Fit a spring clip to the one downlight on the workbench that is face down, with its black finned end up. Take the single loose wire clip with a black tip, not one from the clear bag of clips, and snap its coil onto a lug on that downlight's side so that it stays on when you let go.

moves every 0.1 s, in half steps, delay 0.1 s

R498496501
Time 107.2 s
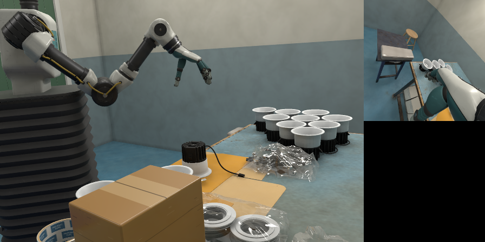C513 R506535553500600500599500515096t515488623i521606624m504606625r487607622l472604602e422537553

Rm500498500
Ri498500500m500481499r500489501l500498501
Ri496500500m500456485r500458494l502476507
Ri495500500m502445462r502437467l506446496
Rm502459456r503449447l507439468
Ri498500500m502482469r502476456l505461455
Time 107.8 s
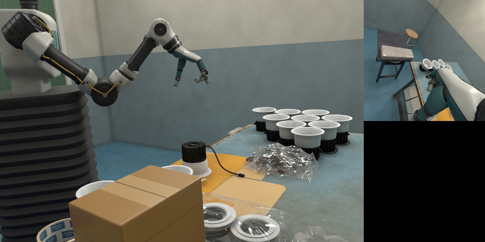C513 R506535553500600500599500515073t515488623i516605624m505548591r489543591l477550598e422537553

Rr501496479l501489465
Rm500499493l500501483
Rt500501500i500499500r500501495
R497500491t500511501i500489501r500501496l501500497
R496506472t500514501i500488501
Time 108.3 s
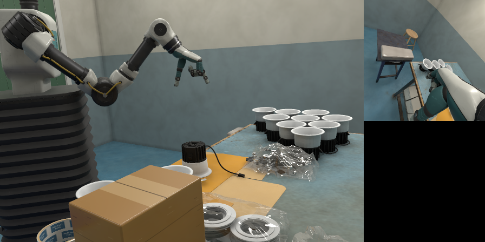C513 R506535553500600500599500515067t515491624i516601625m506543575r490540567l479539560e422537553

R492514443t500514499i499485495
R488518421498498499500t500511493i500486488
R486522400498496499500t500513485i500486483
R485524381498494499500t500511485i501490488
R484524372496492499500t501511489i501490494
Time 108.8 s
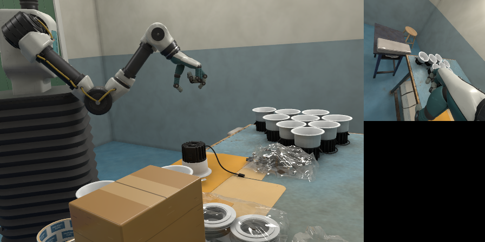C513 R504540534500600499598500517034t516512614i516578611m506543575r490540566l479539560e421542537

R483520374496490499500t501510495i501490499
R484518377496490499500i501495500
R484518378496490499500t501508499i501495500
R484520377496490499500t500500499i501497499m500500499r500500499l500500499
R483518374497490497500t500506498i501490496m500500497r500500497l500500498
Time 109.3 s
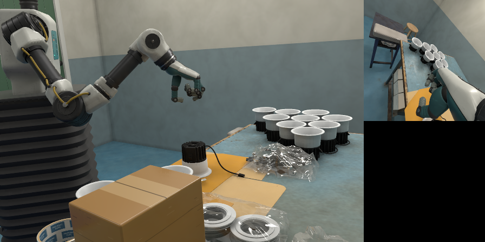C513 R500546502501600495597500526016t517525606i517568608m506543575r490540566l479539560e412541496

R484520372497490497500t500501500i500498500m501500500r500500499l500500499
R484520377495490496500t501502501m500500501r500500501l500500501
R486526379496490499500t501501500i500499501m500500501r500500501l500500501
R487532381496492499500t501509497i502491496m500500498r500501498l500500498
R486538379497492497500t500501500i500501500m500500501r500500501l501500500
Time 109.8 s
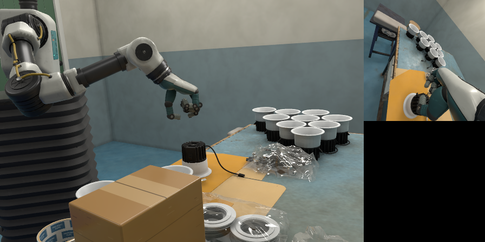C513 R497553470502600492594500534010t518528606i518563607m506543574r490540566l479539559e396523465

R485540381497494497500m500500501r500500501l500500501
R482550386
R481564396498498499500t500498501
R483574416
R488576442
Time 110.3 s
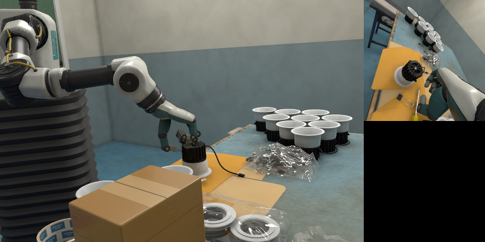C513 R493569439504599491592500538011t517529606i518565607m506543574r490540566l478539560e394516460

R493568467
R496554484
R497532495
R498512499
hold
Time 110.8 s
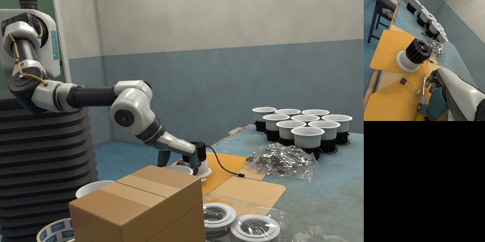C513 R492581433504599490592500538011t517529606i518565607m506543574r490540566l478539560e399521465

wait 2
R497496503
hold
R494492505
R494492507
R494492505
